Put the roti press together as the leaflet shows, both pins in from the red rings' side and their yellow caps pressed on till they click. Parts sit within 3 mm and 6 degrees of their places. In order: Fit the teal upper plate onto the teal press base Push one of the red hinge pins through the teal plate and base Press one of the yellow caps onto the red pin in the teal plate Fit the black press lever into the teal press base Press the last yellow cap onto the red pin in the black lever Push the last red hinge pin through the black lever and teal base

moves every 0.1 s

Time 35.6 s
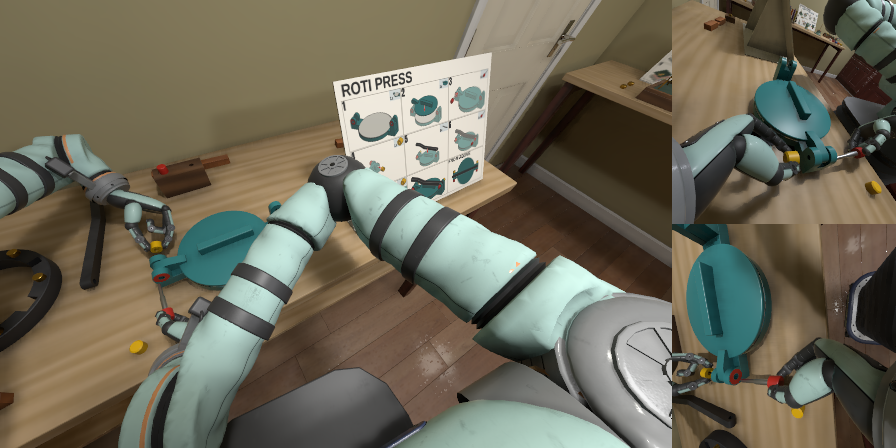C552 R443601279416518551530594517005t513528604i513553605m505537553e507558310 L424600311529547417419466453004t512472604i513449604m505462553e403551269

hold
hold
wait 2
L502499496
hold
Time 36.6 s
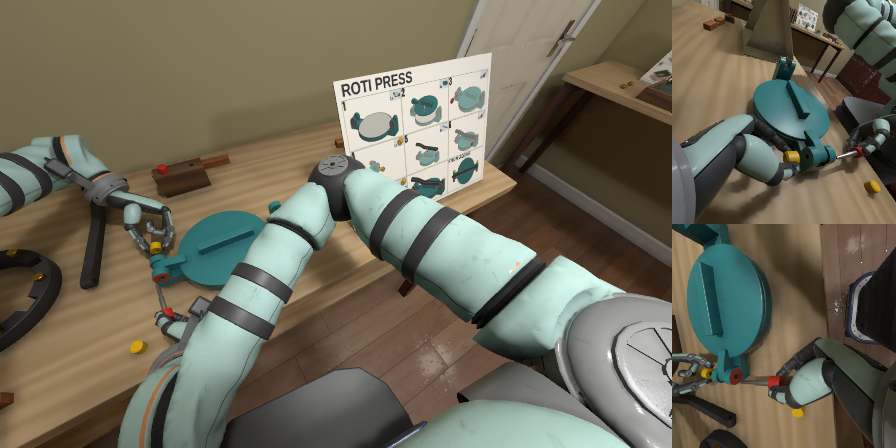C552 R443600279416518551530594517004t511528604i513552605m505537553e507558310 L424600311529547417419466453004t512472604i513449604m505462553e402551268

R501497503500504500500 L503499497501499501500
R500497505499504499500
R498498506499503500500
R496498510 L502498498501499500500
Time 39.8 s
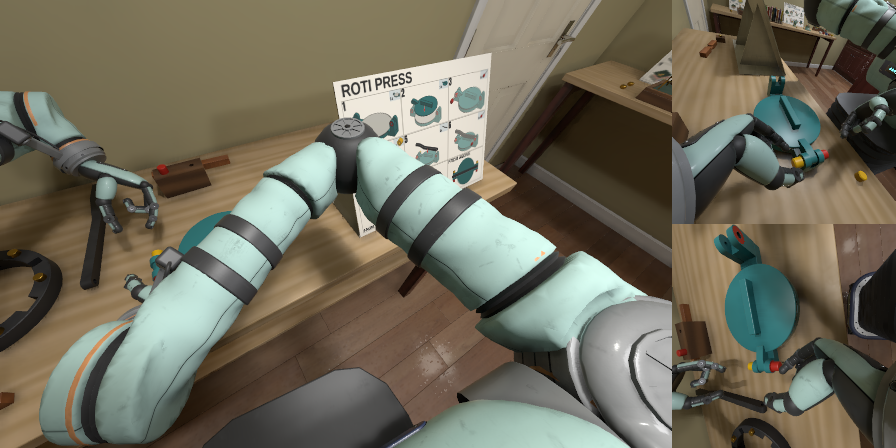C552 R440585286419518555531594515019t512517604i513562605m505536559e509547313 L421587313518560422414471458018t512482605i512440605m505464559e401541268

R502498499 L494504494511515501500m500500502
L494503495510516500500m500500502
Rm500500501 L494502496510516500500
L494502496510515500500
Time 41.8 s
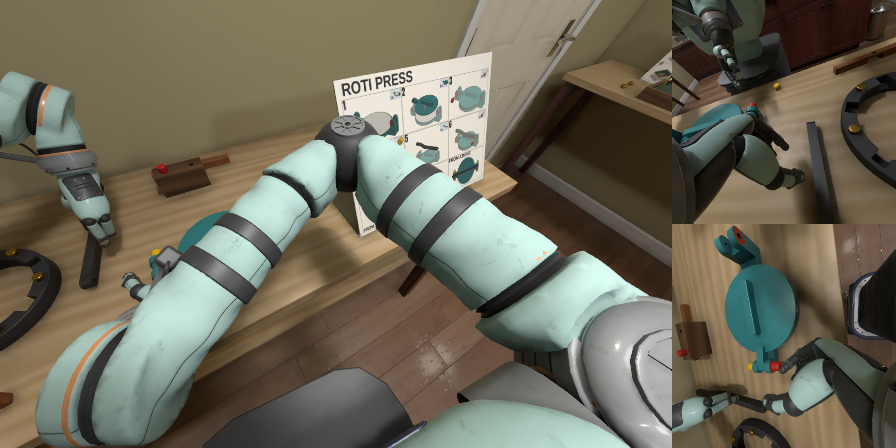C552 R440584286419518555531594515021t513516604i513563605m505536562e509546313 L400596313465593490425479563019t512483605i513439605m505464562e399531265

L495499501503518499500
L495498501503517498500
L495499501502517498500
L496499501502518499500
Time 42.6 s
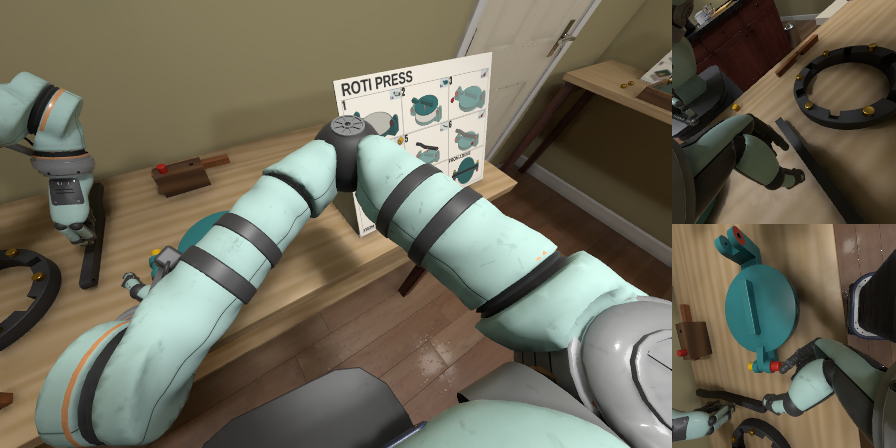C552 R440584286419518555531594515021t513516604i513563605m505536562e509546313 L395596316471595514469477592019t512483605i513439605m505464562e400527264

L497498502500518499500
L497497502500518499500
L497497502499518498500
L497498503498518499500
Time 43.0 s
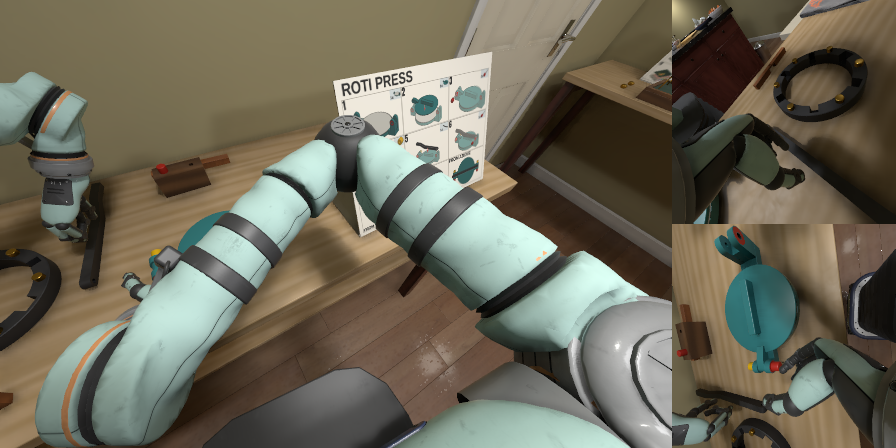C552 R440584286419518555531594515021t513516604i513563605m505536562e509546313 L393596317478596520496479598019t512483605i513439605m505464562e400525264

L498498503498518499500
L498498502498518499500
L498497501498517499500
L498497501498517499500
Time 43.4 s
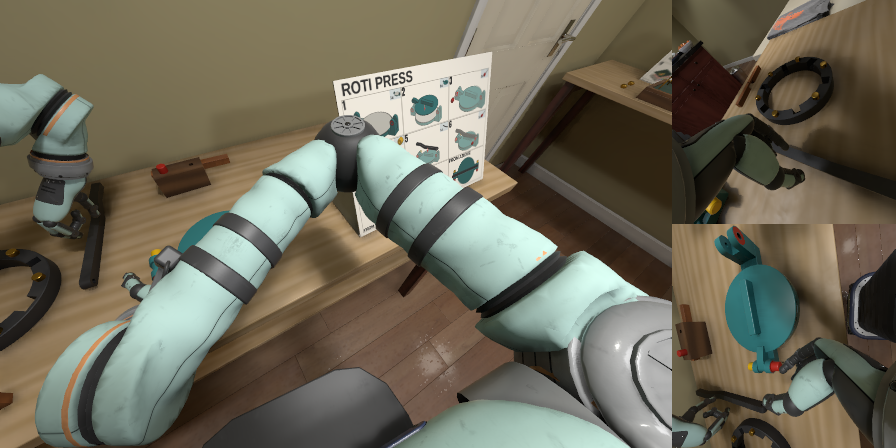C552 R440585286419518555531594515021t513516604i513563605m505536562e509546312 L392596319486597522522482596019t512483605i513439605m505464562e401523264

L498498501497518500500
L498498501497518500500
L499497502497517499500
L499497502496517500500
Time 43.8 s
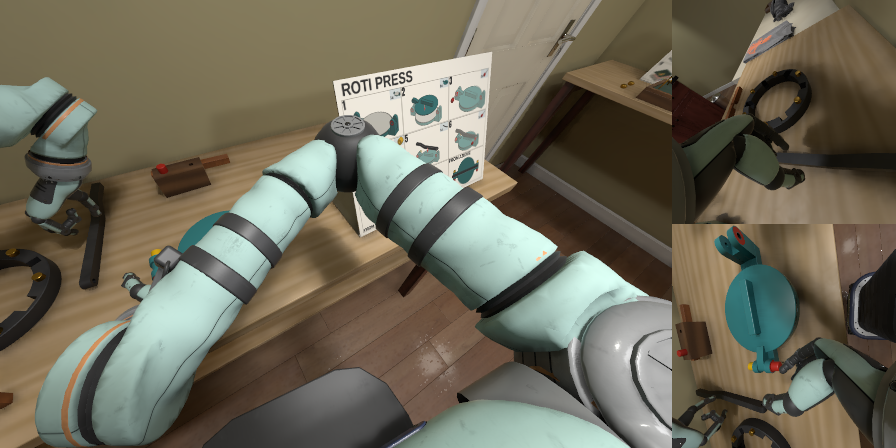C552 R440584286419518555531594515021t513516604i513563605m505536562e509546313 L391595320493598520548486587019t512483605i513439605m505464562e401522263

L499497501495518500500
L499497500495518500500
L499497500495517500500
L499496500495517500500
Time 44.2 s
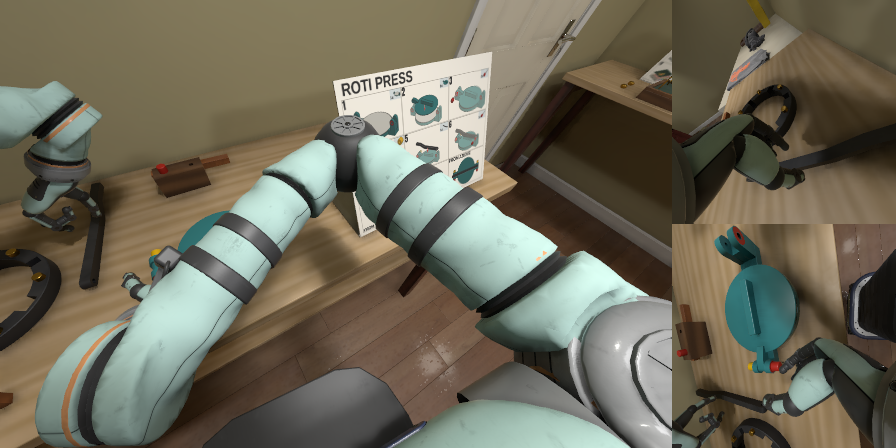C552 R440584286419518555531594515021t513516604i513563605m505536562e509546313 L390595320498599513570492571019t512483605i513439605m505464562e402520263

L499496500495517500500
L498497500494516501500
L499497500494515501500
L500497500495514500500
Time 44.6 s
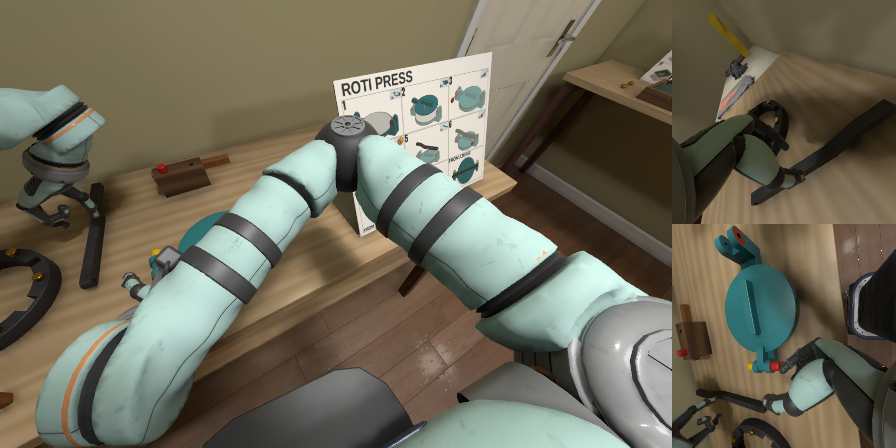C552 R440585286419518555531594515021t513516604i513563605m505536562e509546313 L389594320500600505586498552019t512483605i513439605m505464562e403518263

L500498500496511500500
L501498499497507501500
L501498499499504501500
hold
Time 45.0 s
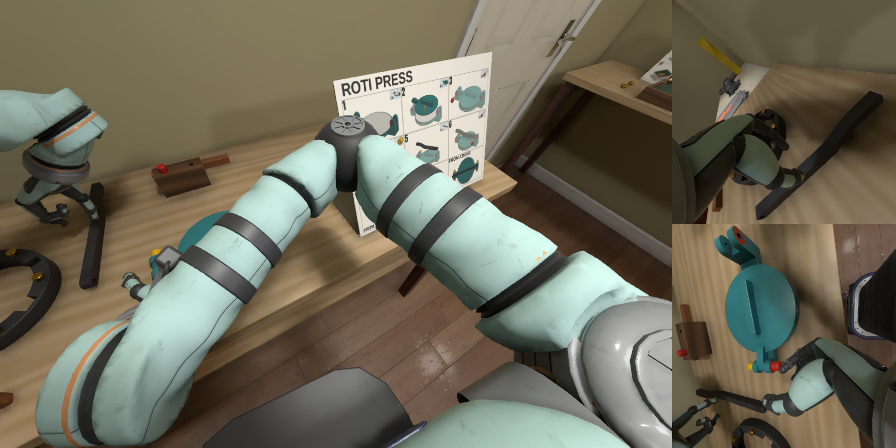C552 R440584286419518555531594515021t513516604i513563605m505536562e509546313 L389594320499600500591500541019t512483605i513439605m505464562e403517263

hold
hold
hold
L501498500
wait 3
Lt501501500i500498501m500500501
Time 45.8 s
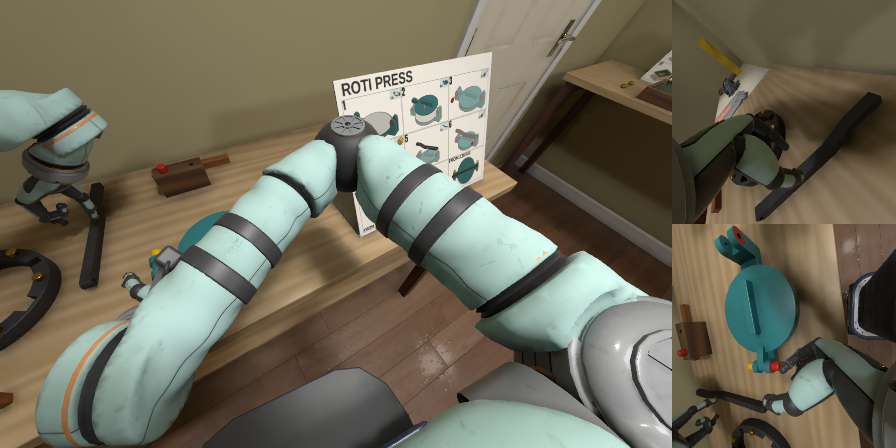C552 R440584286419518555531594515021t513516604i513563605m505536562e509546313 L388594321499600500591500541019t512483605i513439605m505464562e403517263

Lt500507501i500491502m499499508
Lt500516501i502484501m498488529
Lt500523499i502478499m498463540
Lt501521497i502481497m499451532
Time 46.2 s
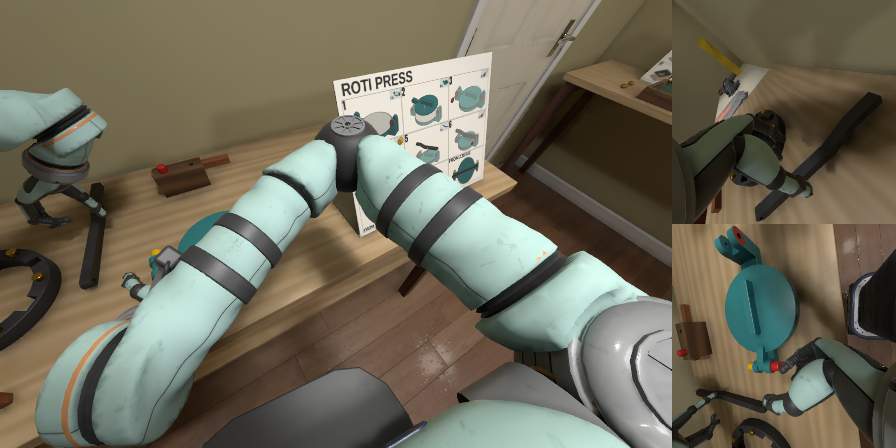C552 R440584286419518555531594515021t513516604i513563605m505536562e509546313 L388594321499600500591500541058t512501606i514418606m503443599e403517263

Li504489498m500464514
Lt500506498i503496499m500480501
Lm500490500
Lt500501500m500494500
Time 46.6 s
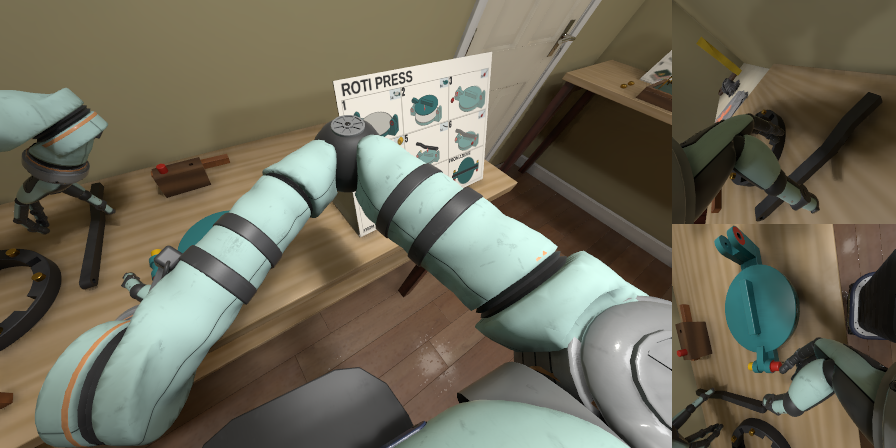C552 R440584286419518555531594515021t513516604i513563605m505536562e509546313 L388594321499600500591500541081t513510603i518411604m503412606e403517263

L501502500t500490501i500505501m500508500
L501509500t500484501i500511501m500511499
L501514500t500485501i500512501m500511500
L502516500500500499500t500488500i500511500m500511500
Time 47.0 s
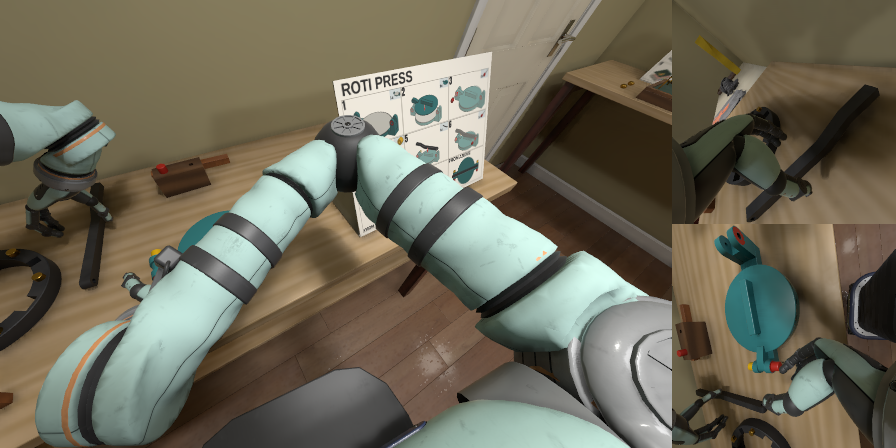C552 R440585286419518555531594515021t513516604i513563605m505536562e509546313 L388599321500600500591500541060t513495604i518423606m503423605e403520264

L502516499t500488500i500511500m500512500
L502514499t500494500i500510500m500511500
L502509499t500495500i500505500m500505500
Lt500497500i500505500m500504500
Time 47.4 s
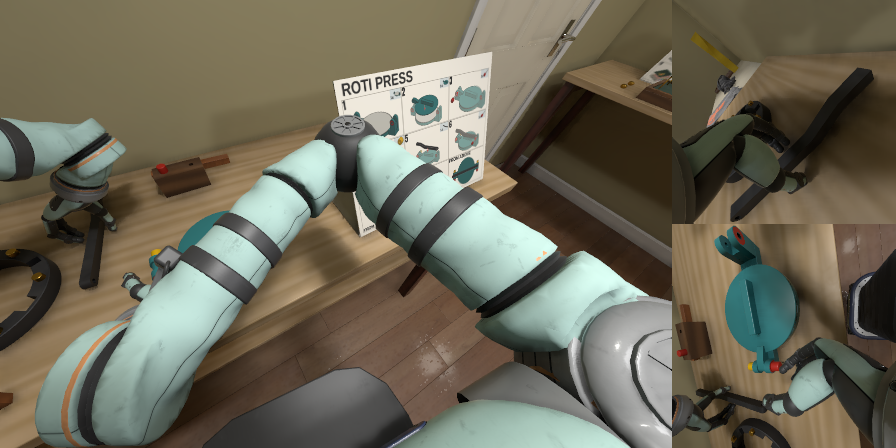C552 R441584286419518555531594515021t513516604i513563605m505536562e509546312 L389605321501600500591500541040t513487605i517433606m503435605e403524265

Lt500497500i500502500m500501500
Lt500499500i500502500m500501500
Lt500497500i500504500m500502500
Lt499500500i500501500m500501500
Lt500501500
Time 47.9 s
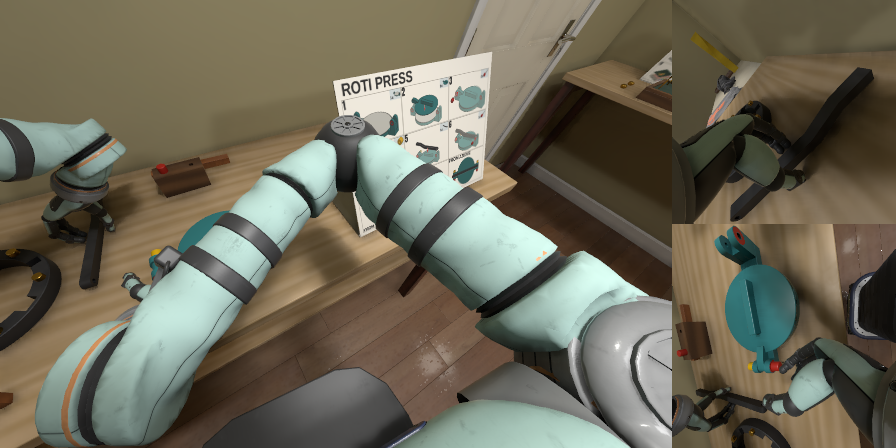C552 R440585286419518555531594515021t513516604i513563605m505536562e509546313 L389605321501600500591500541036t512485605i517437606m503437605e403524265

Lt500501500
hold
L501499498t500494500i500507500m500506500
L500499497500499501500t500489500i500513500m500511500
Lt500488500i500513500m500512500
Lt500492500i500507500m500506500
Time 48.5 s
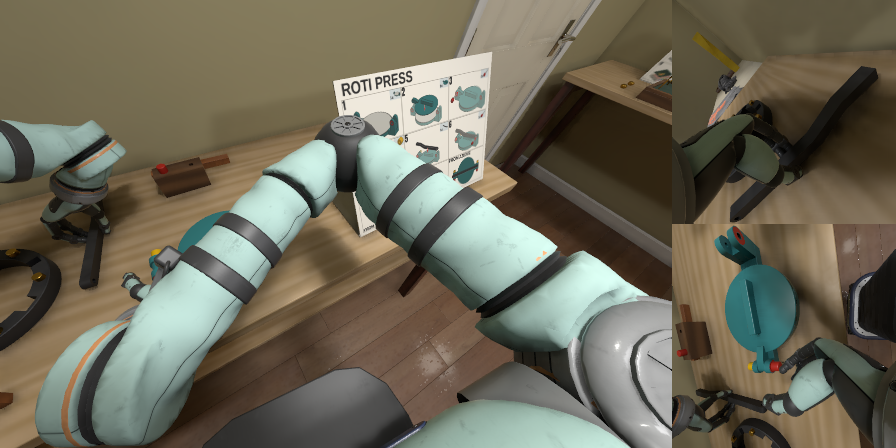C552 R440584286419518555531594515021t513516604i513563605m505536562e509546313 L388605320500600500591500542017t513476605i517447606m503446606e403524265

Li500504500m500505500
Lt500498499i500505498m500502499
L501499499t501491497i500509497m500504498
Lt502484494i499512495m500505497
Lt502483494
Lt502483494i499511496
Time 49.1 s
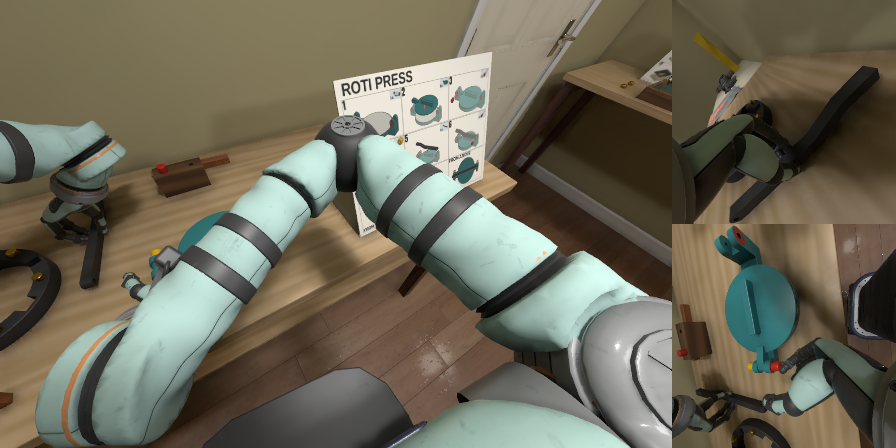C552 R440584286419518555531594515021t513516604i513563605m505536562e509546313 L388605320500600500591500542011t513473604i517451605m503450605e403524265

hold
R504495503 L501492499
R510489509 L501482499
R517482515 L503470497500499500500i500512495
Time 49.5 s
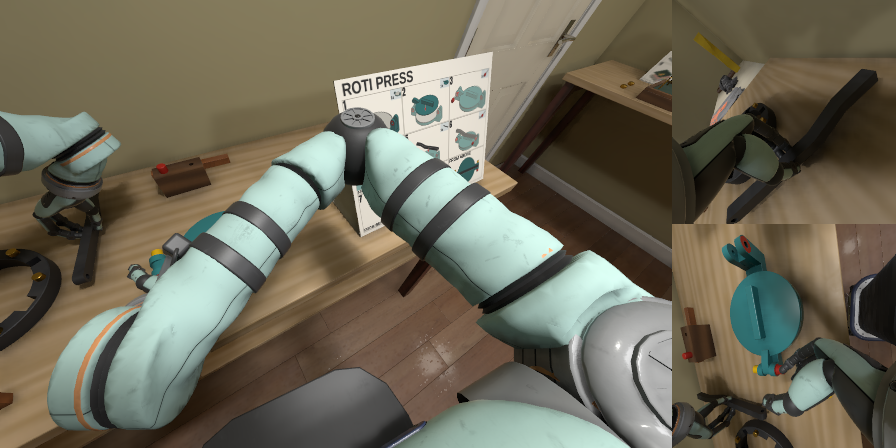C552 R443582289419518555531594515021t513516604i513563605m505536562e512545314 L388601320500600500591500542011t513473604i517450606m503450605e403522264

R523476521 L508460493500498500500
R528473526e537490519 L517459487500493500500
R531472529e544493520 L528465479499487500500
R532474533501501500500e549495518 L533471476499484500500
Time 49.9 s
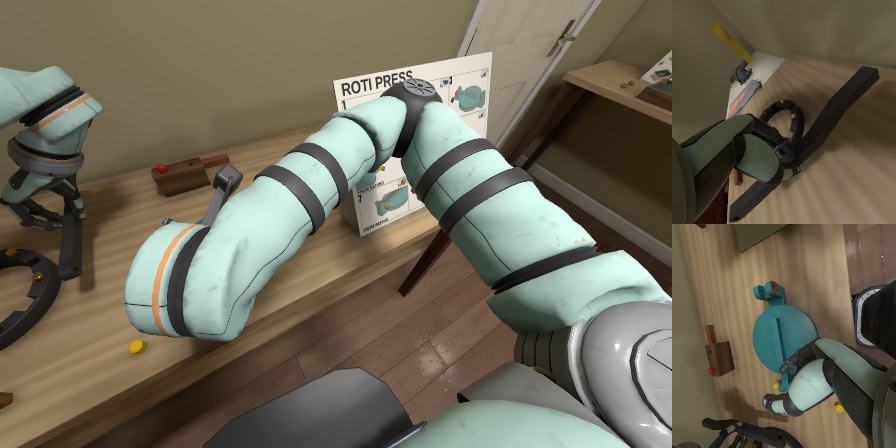C552 R455570301419518555531594515021t513516604i513563605m505536562e527539323 L397585313500600500584500554011t513473604i518450605m503449605e404510260

R533478535 L534477478500482500500
R535481536 L534481480499481500500
R536484537 L532484481499482500500
R535485536 L531484484499482500500
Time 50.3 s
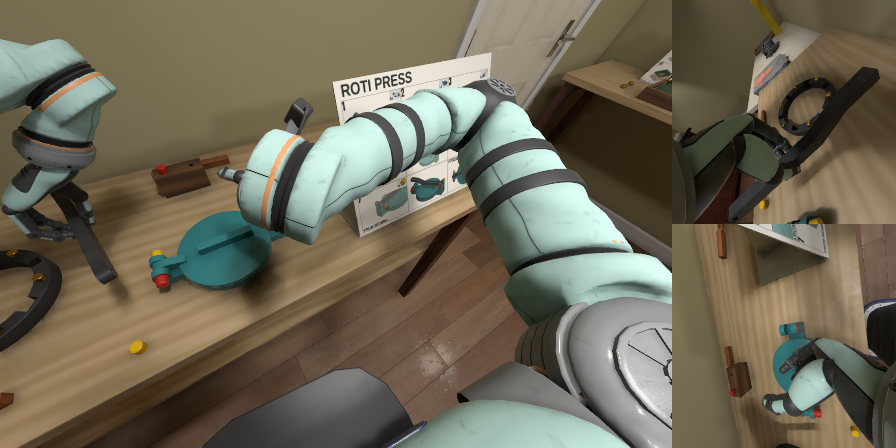C552 R471563317419518555531594515021t513516604i513563605m505536562e552539327 L410578305499600501566500575011t513473604i518450605m503449605e407504258

R532485532e552509498 L531485486499481499500
R526487525 L530486488499481499500
R519490519 L529489490500482500500
R511493512 L528491492500482500500
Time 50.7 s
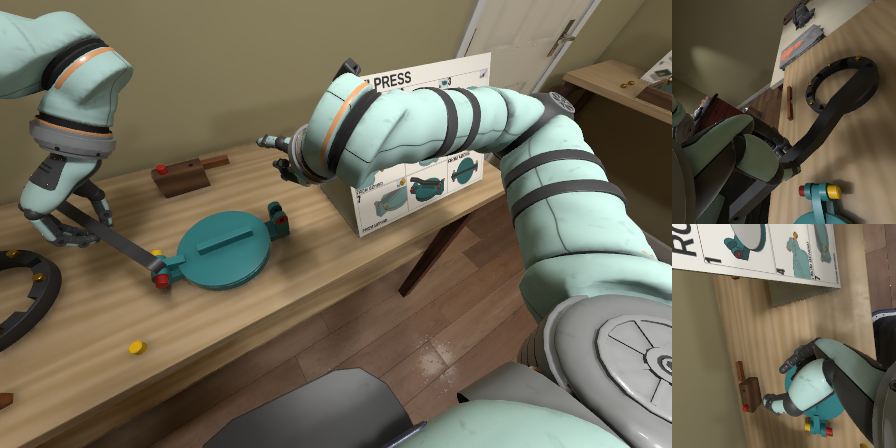C552 R481558328419518556531594515021t513516604i513563605m505536562e571541325 L423573300499600501543500590011t513473604i518450605m503449605e409503258

R504496504 L526492493499481499500
L524494495499481499500
L523495498500482499500
L523496500500482499500
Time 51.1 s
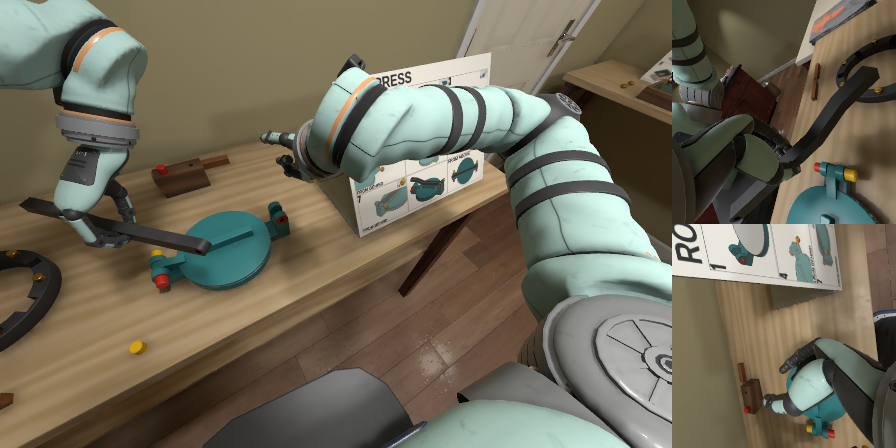C552 R482558329419518556531594515021t513516604i513563605m505536562e573541325 L434570299499600500516500599011t513473604i518450605m503449605e410505260

L523498502500481500500
L523500504500481500500
L521502507500482499500
L520503509500482499500
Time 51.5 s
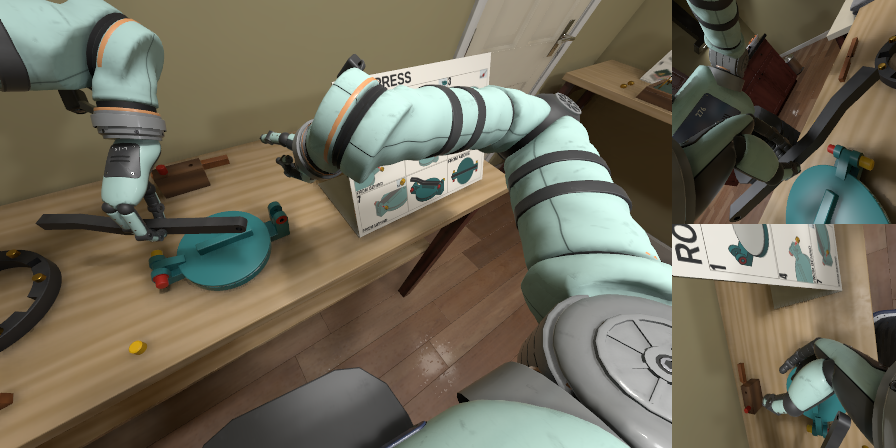C552 R482558329419518556531594515021t513516604i513563605m505536562e573541325 L444571302499600499488500599011t513473604i518450605m503449605e411509264

L519504510500481499500
L517506512500481499500
L517508516501482500500
L516512517501483500500
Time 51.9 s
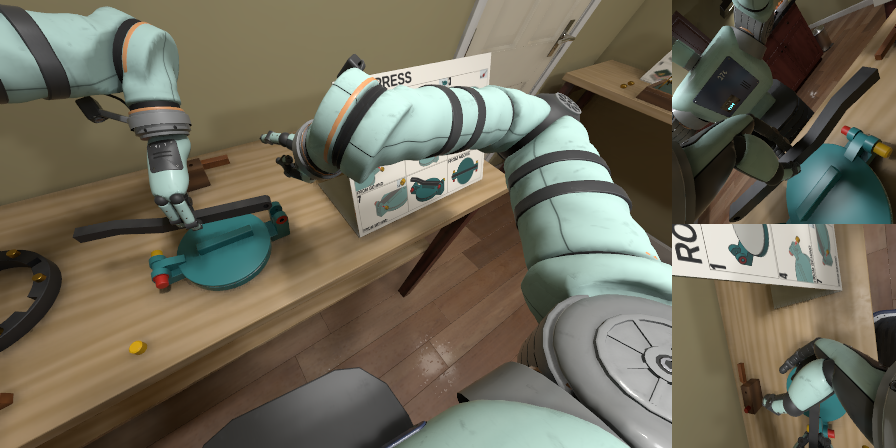C552 R482558329419518556531594515021t513516604i513563605m505536562e573541325 L452575309499600499461500592011t513473604i518451605m503449605e413516268

L513517516500485499500
L508519512500489499500
L503518506501495500500
L501513500
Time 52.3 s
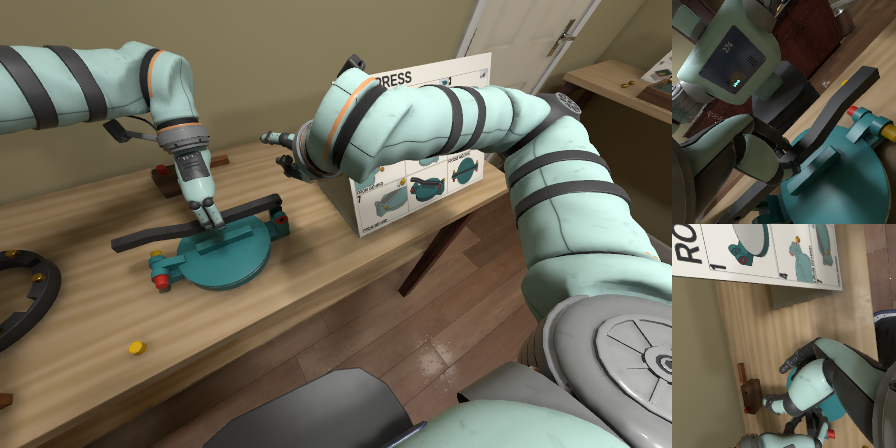C552 R482558329419518556531594515021t513516604i513563605m505536562e573541325 L455583313500600499450501586011t513473604i518451605m503449605e414523272

L500505498
hold
hold
hold
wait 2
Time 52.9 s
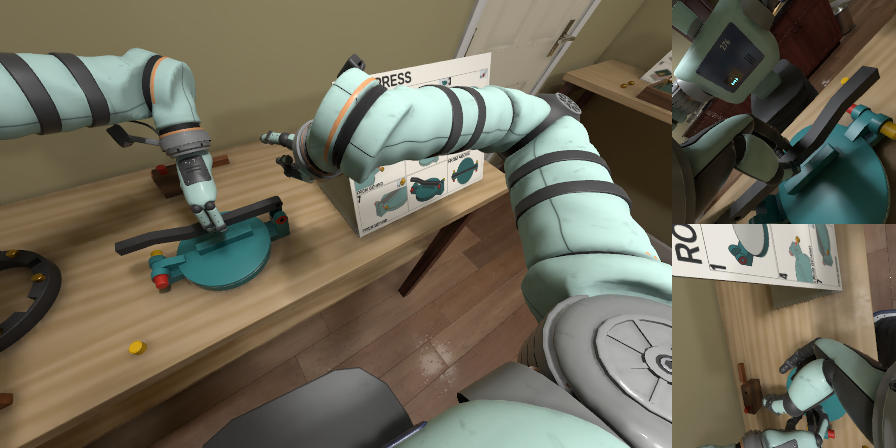C552 R482558329419518556531594515021t513516604i513563605m505536562e573541325 L455584313500600500450500586011t513473604i518451605m503449605e414524272

hold
R498499498 L499499498
hold
L499498498
R500498498
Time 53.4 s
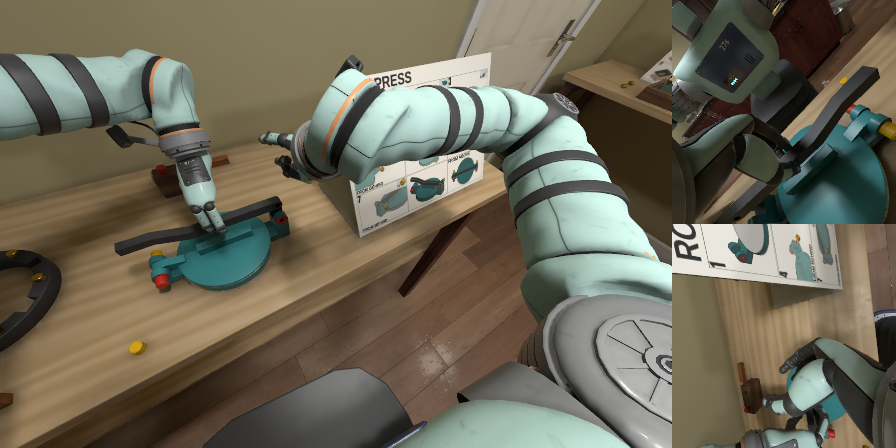C552 R481558329419518556531594515021t513516604i513563605m505536562e573541325 L454584313500600500450500586011t513473604i518451605m503449605e414524272

hold
hold
L500500498
L499503499t501484494
L499504499
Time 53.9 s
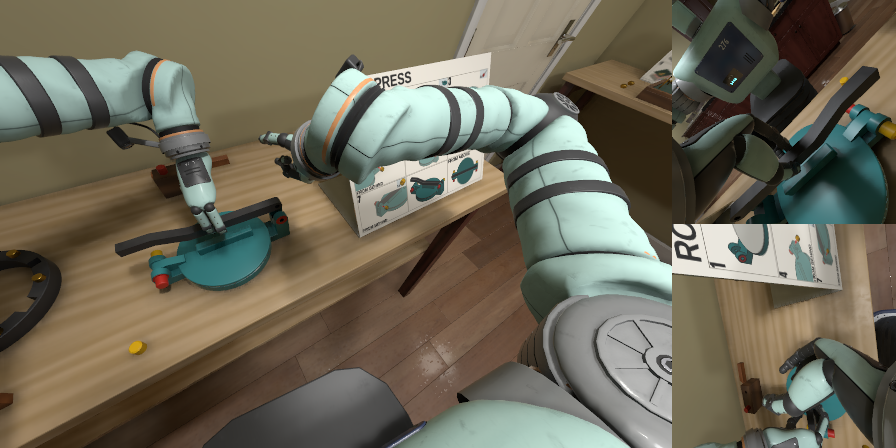C552 R481558329419518556531594515021t513516604i513563605m505536562e572541325 L454585313500600500450500586011t513473604i518451605m503449605e414525273

L499504499
L500503499
L500503498
L500501498
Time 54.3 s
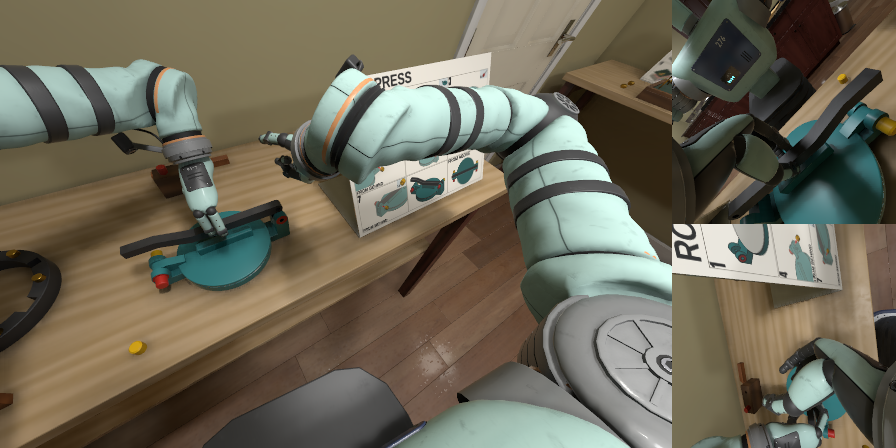C552 R481558329419518556531594515021t513516604i513563605m505536562e573541325 L454588314500600500450500586011t512473604i518451605m503449605e414526273

L500499498
hold
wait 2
L500498498500499500500
L500497498
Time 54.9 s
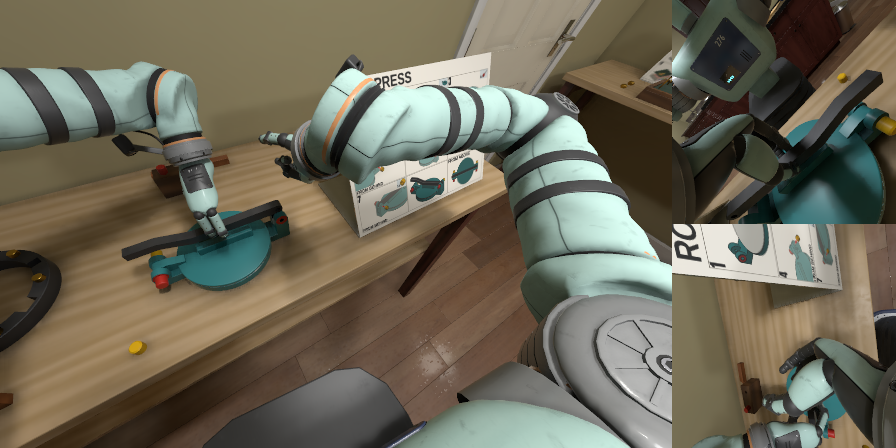C552 R481558329419518556531594515021t513516604i513563605m505536562e572541325 L454588313500600500449500586011t512473604i518451605m503449605e414526273

L501497498499499501500
L501497498
L500496498499499500500
L500496498499499500500
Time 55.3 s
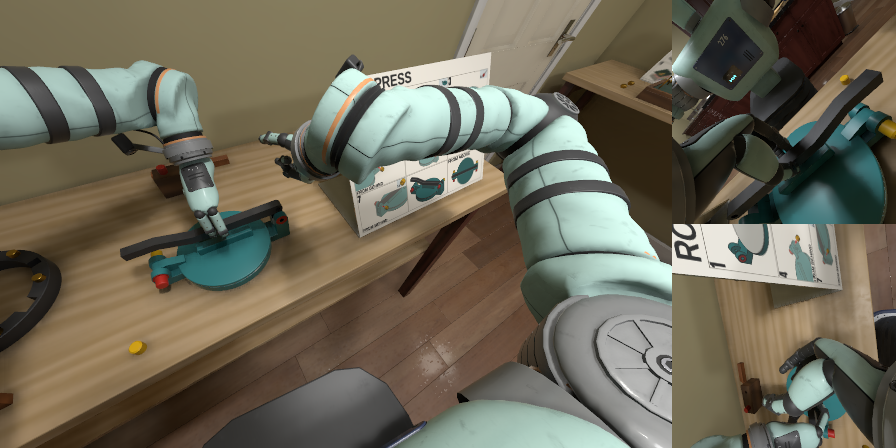C552 R481558329419518556531594515021t513516604i513563605m505536562e572541325 L454587313499600498448501585011t512473604i518451605m503449605e414526273

L501497498499499501500
L501497498
hold
L500498499499499500500
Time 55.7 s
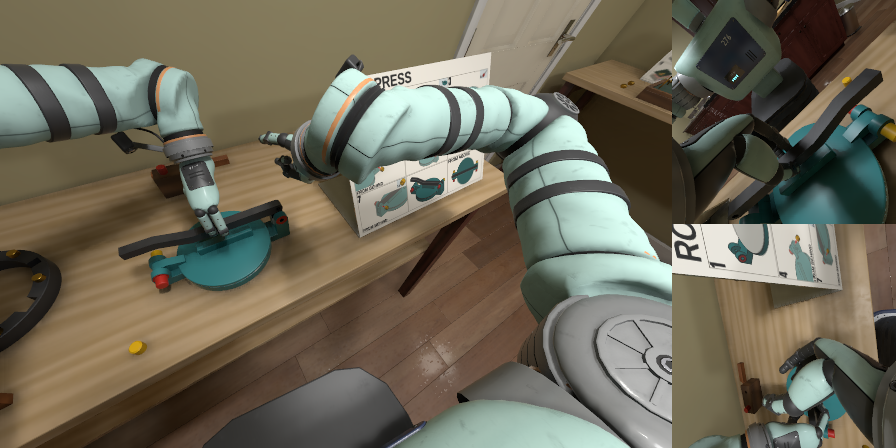C552 R481558329419518556531594515021t513516604i513563605m505536562e572541325 L454587313498600497447502585011t512473604i518451605m503449605e414526273

L500501499
L500503498
hold
hold
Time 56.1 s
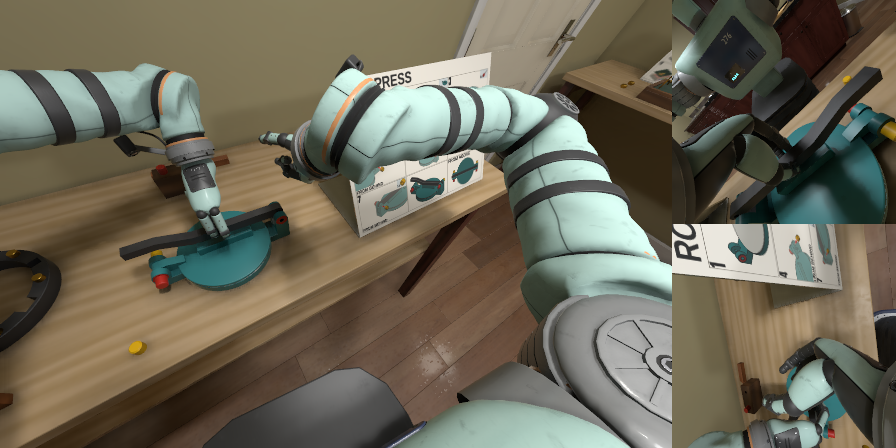C552 R481558329419518556531594515021t513516604i513563605m505536562e573541325 L454588313498600496447503584011t512473604i518451605m503449605e415527273

L500498498
hold
hold
L500503498502499499500
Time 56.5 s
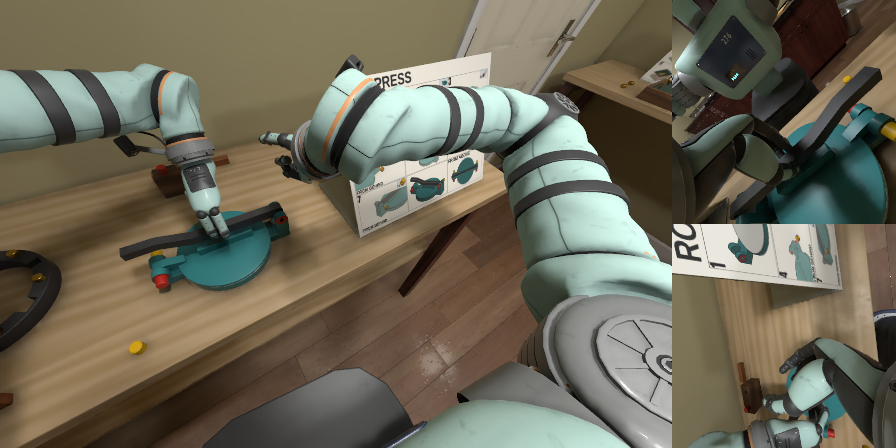C552 R481558329419518556531594515021t513516604i513563605m505536562e573541325 L454588313498600496447502584011t512473604i518451605m503449605e415527273

L500508498502499498500
L499508498501500498500
L499507499501500499500
hold
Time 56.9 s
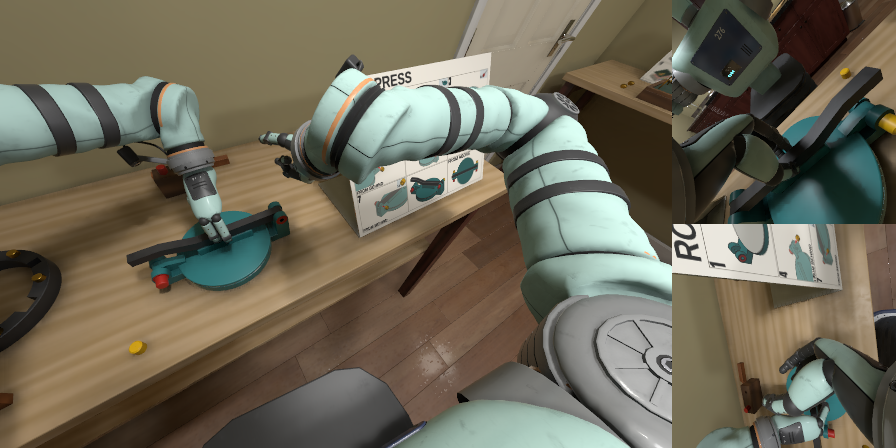C552 R481558329419518556531594515021t513516604i513563605m505536562e573541325 L454592313501600498446502584011t512473604i518451605m503449605e413529273

hold
hold
R495499499497501502500 Lt501491497i500506498m500502499
R490499501493503503500 L500495498t499500500i500501500m500501500
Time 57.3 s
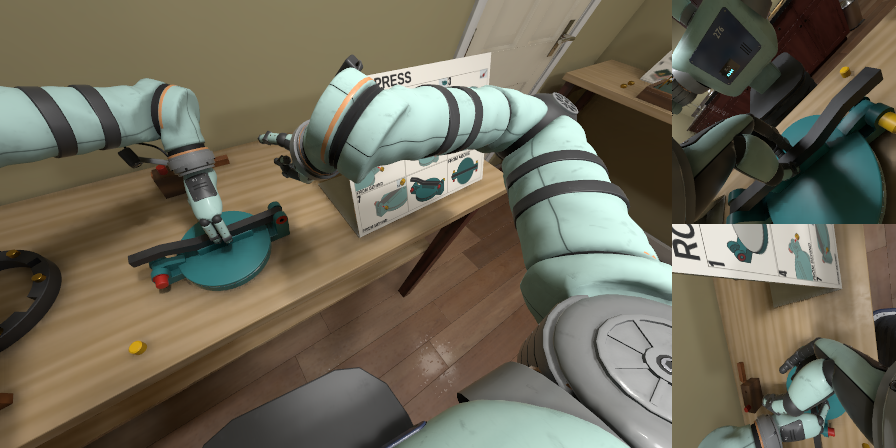C552 R480558329419518556530595513021t513516604i513563605m505536562e572542325 L454593313500600498446502584011t512473604i518451605m503449605e413529273

R486501502489505504500 L500487498t500501500i500499500m500499500
R482502503487506506500 L499478498t500501500i500498500m500498500
R480503504485507506500 L497467497t500501500i500498500m500497500
R478504504484507506500 L492460496t500505500i500493500m500494500
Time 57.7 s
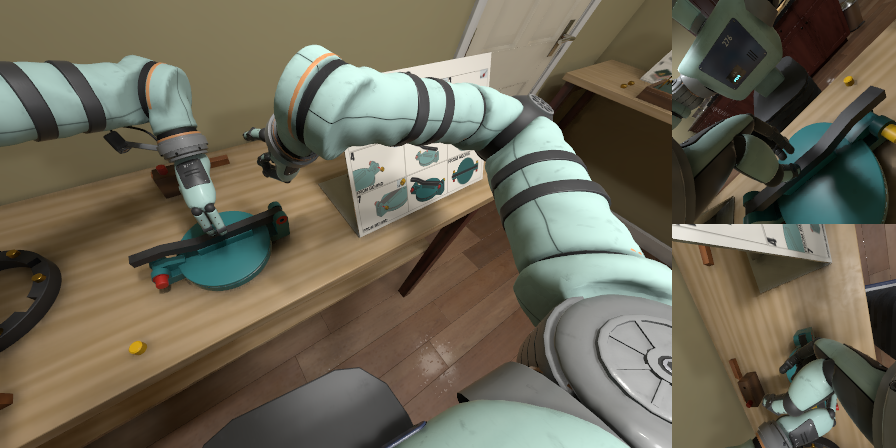C552 R473560331423523559523597491021t513516604i513563605m505536562e565543327 L454583313501600498446502584015t512475604i518449605m503447605e412524272

R477504504485507506500 L482459492t501510500i500488500m500490500
R478504505485508506500 L473461487m500491500
R478504504484508507500 L466467483
R478505504485508507500 L463473481
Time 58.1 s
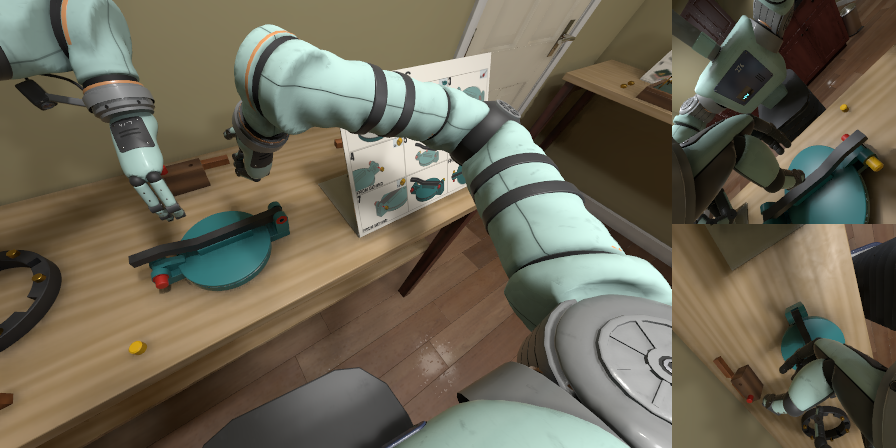C552 R463563334428531562511593465021t513516604i513563605m505536562e557546328 L443567309501600499446501584034t512484604i518437605m503437605e406514264

R478505504485509506500 L466484481499503497500
R478505504485509506500 L472496482499506493500
R478505504485509506500 L483508484499509490500
R478505505486509506500 L492517486500511488500
